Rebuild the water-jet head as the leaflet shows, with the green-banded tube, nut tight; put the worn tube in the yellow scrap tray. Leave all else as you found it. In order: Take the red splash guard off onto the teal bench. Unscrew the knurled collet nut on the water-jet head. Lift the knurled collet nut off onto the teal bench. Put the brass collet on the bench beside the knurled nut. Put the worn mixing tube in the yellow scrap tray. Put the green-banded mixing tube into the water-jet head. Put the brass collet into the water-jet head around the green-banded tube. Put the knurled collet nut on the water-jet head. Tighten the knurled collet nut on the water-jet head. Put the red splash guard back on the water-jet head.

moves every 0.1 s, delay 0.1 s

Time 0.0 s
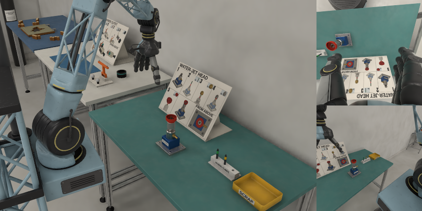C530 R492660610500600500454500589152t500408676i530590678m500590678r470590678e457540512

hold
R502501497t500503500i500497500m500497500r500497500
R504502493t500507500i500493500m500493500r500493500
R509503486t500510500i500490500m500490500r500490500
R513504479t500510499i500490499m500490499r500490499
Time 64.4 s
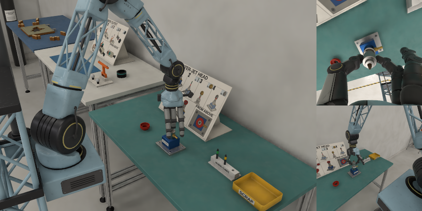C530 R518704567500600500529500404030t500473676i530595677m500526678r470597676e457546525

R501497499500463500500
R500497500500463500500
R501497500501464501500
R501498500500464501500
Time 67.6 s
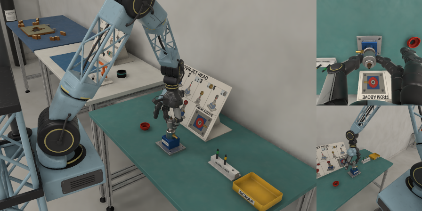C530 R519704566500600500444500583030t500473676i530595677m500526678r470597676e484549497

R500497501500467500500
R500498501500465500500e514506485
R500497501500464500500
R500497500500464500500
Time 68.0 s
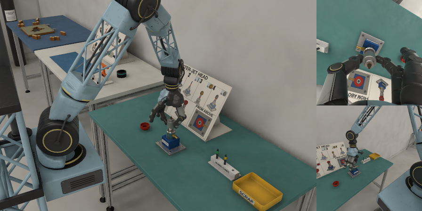C530 R519704566500600499412500547030t500473676i530595677m500526678r470597676e489551492

R499497500500464500500
R499497500500465500500
R500497500500465500500
R500497501500464500500
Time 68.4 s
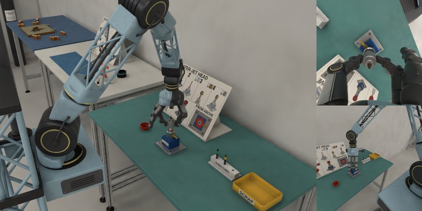C530 R519704567500600499400500497030t500473676i530595677m500526678r470597676e495554487

R500497501501464500500
R499497501500465500500
R499497501500465500500
R500497501500465500500
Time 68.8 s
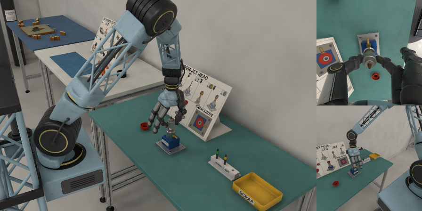C530 R519704567500600500412500453030t500473676i530595677m500526678r470597676e499557483

R500497500501464500500
R500497501500465500500
R499497500500467500500
R499497500500471500500
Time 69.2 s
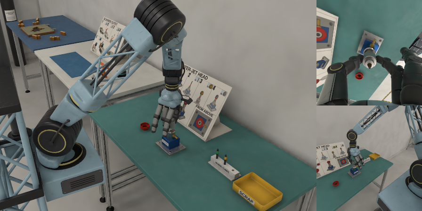C530 R519704567500600499452500412030t500473676i530595677m500526678r470597676e506563476

R499497500501479500500
R500497500500487500500
R500497500500494500500
hold
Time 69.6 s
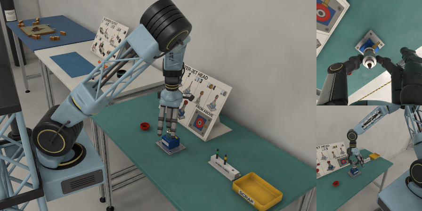C530 R518704567500600499478500403030t500473676i530595677m500526678r470597676e509566474

hold
R500499500t500521492m500468487r500499500
R500500500t500507498m500488497
Rt500499500m500500501r500501500
Rm500500499r500501500
Rt500499500m500500499
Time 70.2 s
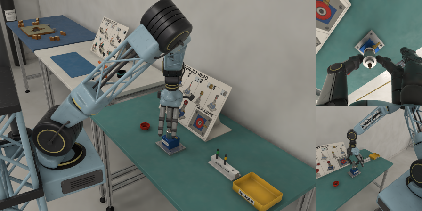C530 R519704567500600500478500402035t500471676i530595677m500529678r470597676e509566474

hold
Rt500497500m500502500
Rt500493500i500510495m500505500r500509495
Rt500489499i500517491m500510499r500516491
Rt500491500i500517490m500507500r500516490
Rt500495500i500516489m500504500r500513491
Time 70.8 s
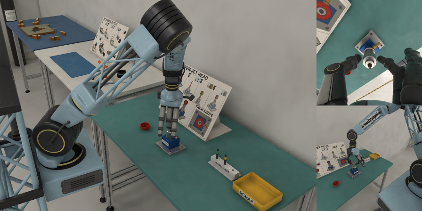C530 R519704567500600500478500402052t500462676i530609669m500537678r470612667e509566474

R500500500i500513490
R500501500i500510492r500507494
Ri500506495r500505496
Rr500508493
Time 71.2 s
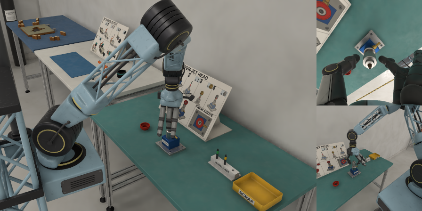C530 R519704567500600500478500402054t500461676i530622659m500538678r470617664e509566474

R500500500
Ri500501499r500505496
hold
R500500500500504500500
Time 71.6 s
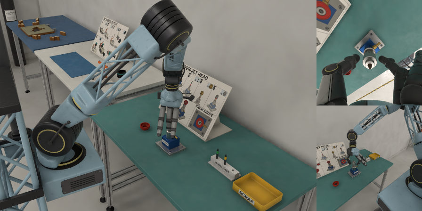C530 R519704567500600500478500402054t500461676i530624657m500538678r470624658e509566474

R500499500500512500500
R500499500500524500500
R500499500500537500500e487488510
R500500500500545500500
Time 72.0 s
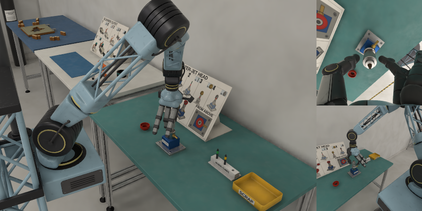C530 R519704567500600500447500415054t500461676i530624657m500538678r470624657e506563477

R500500500500548500500
R499499500500549500500
R499499500500549500500
R500500500500550500500
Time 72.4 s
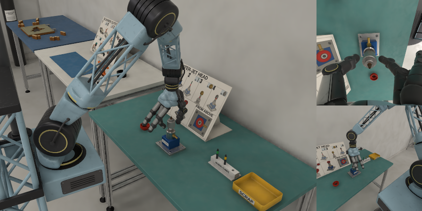C530 R518704567500600500405500470054t500461676i530625657m500538678r470625657e497556484

R501500500500551500500
R500499500500552500500
R500499499500552500500
R500500500500551500500
